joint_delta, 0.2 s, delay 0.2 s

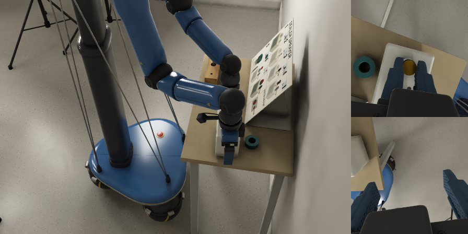R joints 41 14 100 0 -113 -41, 404 -496 260, 0 0 -100, 0 -100 0, 94. L joints -52 36 44 17 -60 -41, 421 -314 170, 2 -43 -90, -100 -4 0, 19. Torso joints 832. Base. Camera 316 -1287 1326, -6 65 -76, 100 5 -4

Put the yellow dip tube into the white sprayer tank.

R500500501500500500500 L500499502500499500515 B500500500
